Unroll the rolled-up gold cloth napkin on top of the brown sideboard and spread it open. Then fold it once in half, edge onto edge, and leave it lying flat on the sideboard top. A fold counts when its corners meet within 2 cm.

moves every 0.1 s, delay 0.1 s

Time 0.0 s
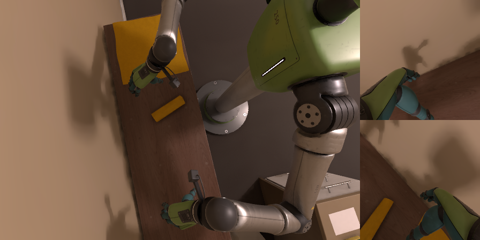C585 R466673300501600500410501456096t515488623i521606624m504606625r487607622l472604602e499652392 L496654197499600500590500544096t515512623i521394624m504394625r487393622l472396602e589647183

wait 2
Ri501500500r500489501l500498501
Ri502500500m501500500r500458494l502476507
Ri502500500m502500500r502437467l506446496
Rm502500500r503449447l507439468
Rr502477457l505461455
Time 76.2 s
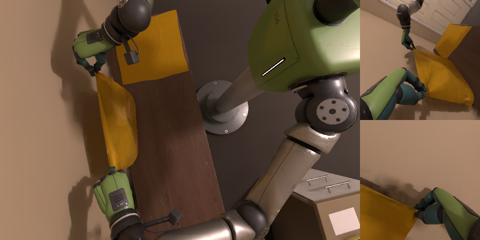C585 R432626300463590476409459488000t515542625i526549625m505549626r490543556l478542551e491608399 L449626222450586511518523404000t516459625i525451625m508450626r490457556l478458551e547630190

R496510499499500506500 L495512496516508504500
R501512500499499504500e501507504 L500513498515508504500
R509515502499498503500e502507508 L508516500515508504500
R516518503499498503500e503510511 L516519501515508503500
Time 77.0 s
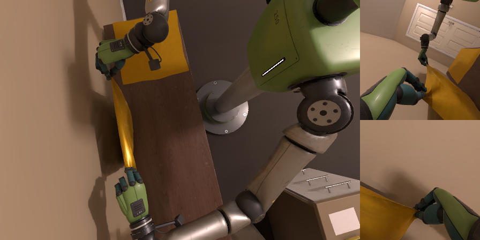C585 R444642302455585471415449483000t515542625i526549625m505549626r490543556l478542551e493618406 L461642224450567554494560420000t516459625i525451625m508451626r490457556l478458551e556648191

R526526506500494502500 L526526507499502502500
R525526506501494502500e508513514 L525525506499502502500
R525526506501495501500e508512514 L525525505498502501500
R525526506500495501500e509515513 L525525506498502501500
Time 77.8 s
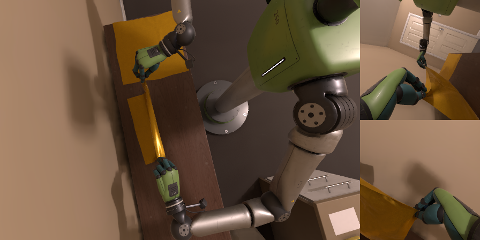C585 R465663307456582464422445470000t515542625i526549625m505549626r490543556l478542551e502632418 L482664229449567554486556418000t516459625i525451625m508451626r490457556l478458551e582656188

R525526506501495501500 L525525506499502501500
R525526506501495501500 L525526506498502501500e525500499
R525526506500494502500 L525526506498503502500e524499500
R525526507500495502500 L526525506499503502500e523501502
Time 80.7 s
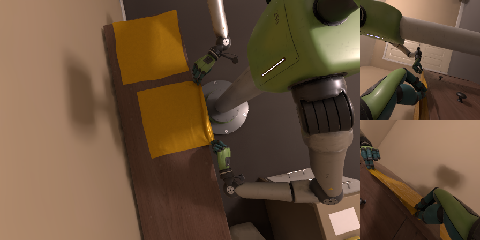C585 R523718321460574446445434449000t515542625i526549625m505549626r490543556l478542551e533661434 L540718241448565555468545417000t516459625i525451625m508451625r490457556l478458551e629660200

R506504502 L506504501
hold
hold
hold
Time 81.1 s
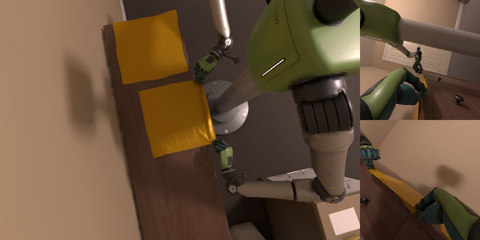C585 R524719322460574446445434450000t515542625i526549625m505549626r490543556l478542551e533662434 L542719242448565555468545417000t516459625i525451625m508451626r490457556l478458551e630660200

hold
L500501499
R501500500t502517493i495493497m501493496r500499501l500500501 Lt501485494i497505498m498505497r500500501l500500501
Rt501502498i498503500m501505499r500499502l500500503 Lt500499498i499495500m499495499r500503503
Rt500487500i499515501m501515500r500497506l501498504 Lt500512500i501485501m500485500r500502506l501503506
Rt499483500i500516500m500517500r500498506l501497506 Lt500515500i500488499m499482500r500501509l501502505
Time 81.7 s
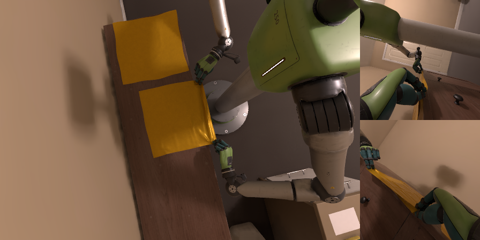C585 R524719321460574446445434449000t516541624i525554626m506555625r490541559l478541554e533662434 L542719241448565555468545417000t516460624i524445626m507445625r490460559l478459553e630660200

R500499501t499483500i499516500m500515500r500499504l501498505 L501500500t499515500i499486499m499486500r500500507l500501503
R502496503t500492500i499507499m500506500r500500502l500499504 L503497498t499507500i499493500m499494500l500500502
R504493505t500498500m500501500r500500502 L505494495t500502500e505491496
R506490507r500500502 L508491492e507488495
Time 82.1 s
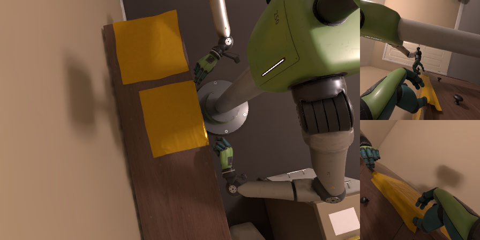C585 R525718322460574446445434449027t515525624i524568625m506568625r490540563l479539559e534661435 L542718241448565555468545417027t515474624i524433625m506432625r490460566l478460557e631659200

R507488509r500500502 L509488491500500501500m500501500l500500502e509488497
R506489508r500500502 L508490493e508490498
R504492506 L506493495
R502496503500500501500 L503496497
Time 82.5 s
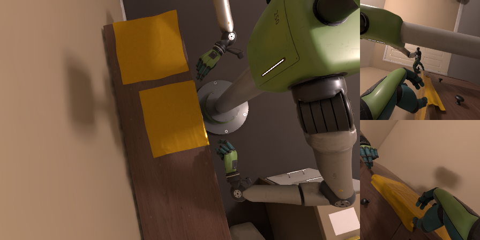C585 R528713326460574446445434449026t515526624i524568625m506567625r490540566l478539559e536657439 L546714237447565555468545417026t515474624i524433626m506433625r490460566l478461559e634654199

L501499499
hold
hold
hold
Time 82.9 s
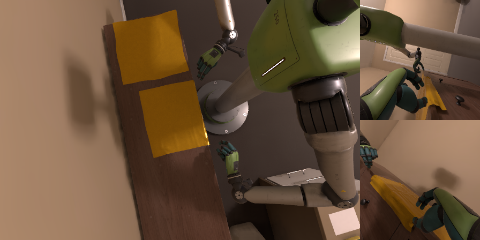C585 R528712326459574446446433449026t515526624i524568625m506567625r490540566l478539559e536657439 L546713237447565555468545417026t515474624i524433626m506433625r490460566l478461559e634654199

hold
hold
hold
hold
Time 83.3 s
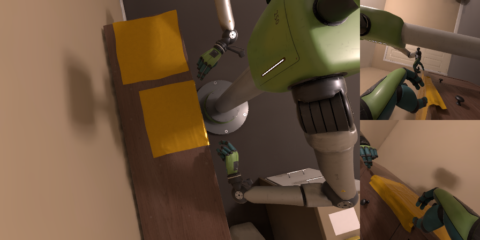C585 R528712326459574446446433449026t515526624i524568625m506567625r490540566l478539559e536657439 L546713237447565555468545417026t515474624i524433626m506433625r490460566l478461559e634654199

hold
hold
hold
hold
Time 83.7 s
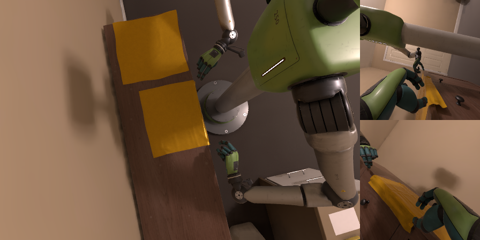C585 R528712326459574446446433449026t515526624i524568625m506567625r490540566l478539559e536657439 L546713237447565555468545417026t515474624i524433626m506433625r490460566l478461559e634654199

hold
hold
hold
hold
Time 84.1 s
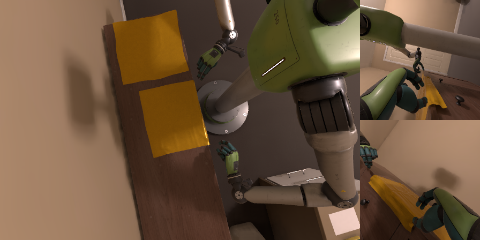C585 R528712326459574446446433449026t515526624i524568625m506567625r490540566l478539559e536657439 L546713237447564555468545417026t515474624i524433626m506433625r490460566l478461559e634654199

R496496499501501499500 L497496500500496497500
R493492498503502497500 L493492501500492495500
R490489496504502496500 L490488502500490493500
R487487495505502495500 L488486503500487491500
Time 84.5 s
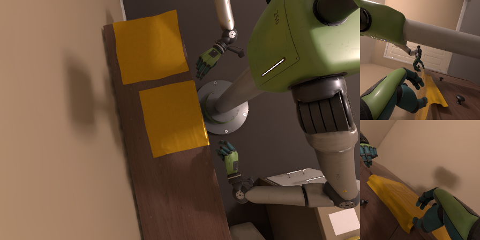C585 R526710326461577449443436449026t515526624i524568625m506567625r490540566l478539559e535656439 L544711237447567551477546414026t515474624i524433626m506433625r490460566l478461559e636652199

R486486495505503495500e488492497 L487485503500486491500e508488498
R486486496505504495500 L486485503500486491500
R485487495505503494500 L485487502499486491500
R484489494505503495500 L484489502499485491500e503495500
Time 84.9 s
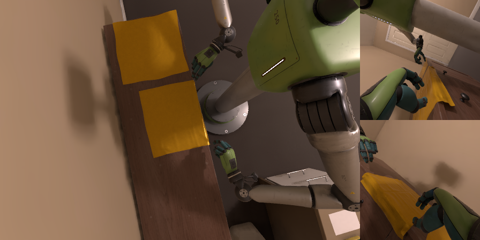C585 R520705324465583457435445447026t515526624i524568625m506567625r490540566l478539559e530653438 L538705237448575539502547412026t515474624i524433626m506433625r490460566l478461559e638647197

R482491493505503495500 L481491502500485491500e500500500
R479493492506503495500 L478493501500485491500e492497493
R475496491506503495500 L474496501500486490500
R472499490505503494500 L471499501499486490500
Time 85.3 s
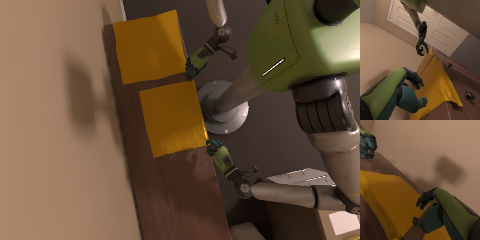C585 R511701321470589465429455445026t515526624i524568625m506567625r490540566l478539559e522650433 L530702238452583527528544415026t515474624i524433626m506433625r490460566l478461559e634645194

R472501490505503494500e478492484 L470501500499486491500
R473501490505503495500e479491483 L470502500500486492500
R477501491504503496500e483493485 L474502500500488493500
R482501494503502497500 L481501500499491494500
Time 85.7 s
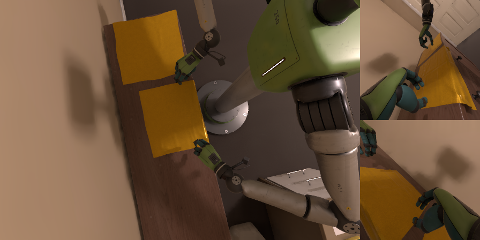C585 R500702317477594473423465446026t515526624i524568625m506567625r490540566l478539559e513647426 L517702238460590518551538423026t515474624i524433626m506433625r490460566l478461559e618635183

R485501495503502498500 L484502501499492495500
R485501495503502498500 L484502500499492496500
R487501495502501498500 L486502498499493496500
R489501496502501498500 L489501498500495496500
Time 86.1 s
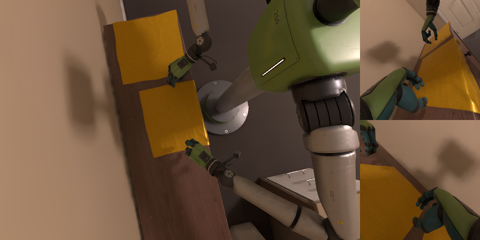C585 R492703315480596478421471446026t515526624i524568625m506567625r490540566l478539559e510645423 L509703238465593512564533430026t515474624i524433626m506433625r490460566l478461559e604625177

R490501496502501498500 L490501498500495497500
R490501496502501498500 L489501499500494497500
R490500496502501498500e493494493 L488501500500494496500
R485501495502502497500e490492489 L484502499500492494500
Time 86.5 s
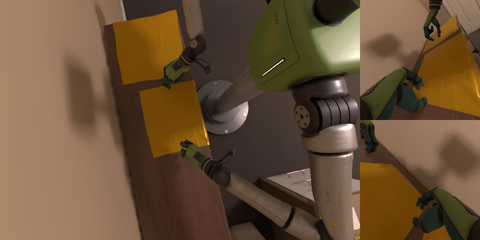C585 R489703313483597481419475447026t515526624i524568625m506567625r490540566l478539559e507644419 L505703238469594510569530435026t515474624i524433626m506433625r490460566l478461559e602630178

R477502492504503496500 L476502498500488493500
R472502490505503495500 L470502498499486491500
R471502489505503495500 L468502498499485490500
R472503490505503495500 L469502499500485491500
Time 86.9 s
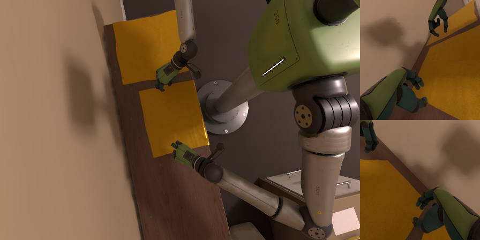C585 R477705309489599489415485449026t515526624i524568625m506567625r490540566l478539559e501640412 L493705237481598504585518450026t515474624i524433626m506433625r490460566l478461559e597650184

R472503490505503495500e486489478 L471504499500485491500
R473506490505503495500 L471507499499486491500
R473510491505503495500 L471510499499487491500
R476516493504502496500 L475516498499490493500
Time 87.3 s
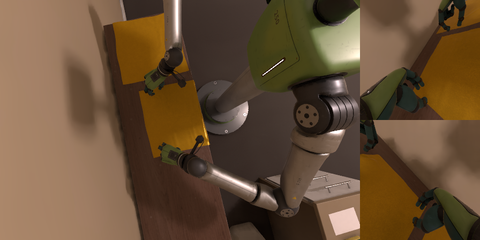C585 R467707306496600496413495452026t515526624i524568625m506567625r490540566l478539559e496637402 L482707237493600501594507467026t515474624i524433626m506433625r490460566l478461559e583664193

R479522494503502498500 L480522497500492496500
R485522496502501499500 L485522497500495497500
R491516498 L490517498499497498500
R495510499500500500500 L494509499
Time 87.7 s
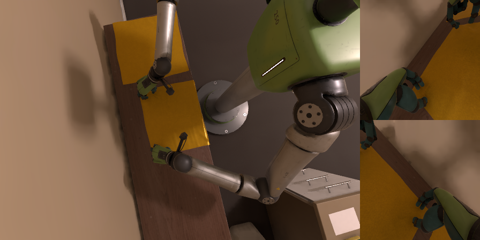C585 R459716304500600500411500454026t515526624i524568625m506567625r490540566l478539559e495640396 L473716235500600501597500477026t515474624i524433626m506433625r490460566l478461559e576670199

R498504500e499499497 L499503500
hold
hold
hold
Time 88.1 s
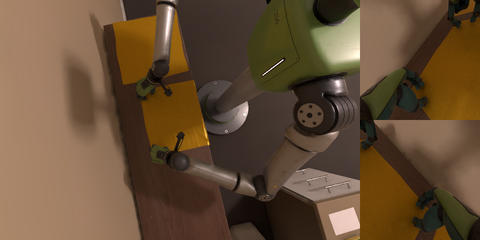C585 R458717304500600500411500454026t515526624i524568625m506567625r490540566l478539559e494640396 L473717235500600500598500478026t515474624i524433626m506433625r490460566l478461559e576670199

L500501499
R500501500 L500502500
R500502500 L500502500
R500502500 L500502500
R500502500 L500502500
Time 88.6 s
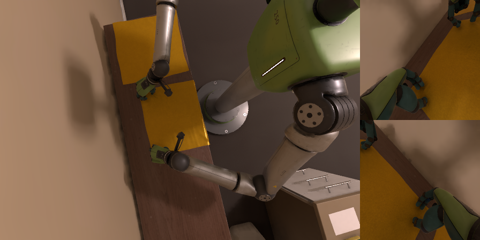C585 R458718304500600500411500454026t515526624i524568625m506567625r490540566l478539559e495640396 L473718235500600500598500478026t515474624i524433626m506433625r490460566l478461559e576670199

R500502500 L500502500
R500502500 L500502500
R500502500 L500503500
hold
